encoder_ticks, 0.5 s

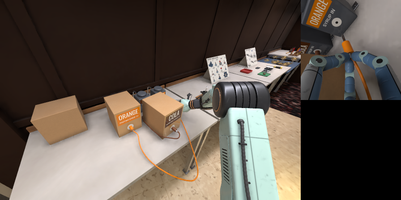R joints 39 32 91 -95 -53 -122, 600 -256 61, 77 32 -55, -49 -25 -84, 4, tips 0 -11 145, 10 4 146, -9 2 145. Torso joints 154. Base. Camera 64 173 564, 76 -34 -55, -41 -91 0
2486,2408,3082,967,1448,662,4,0,-11,145,10,4,146,-9,2,145,154,0,0,2048

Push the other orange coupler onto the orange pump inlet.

2443,2442,3020,969,1478,694,0,0,-10,144,4,3,143,-2,2,142,154,0,0,2048
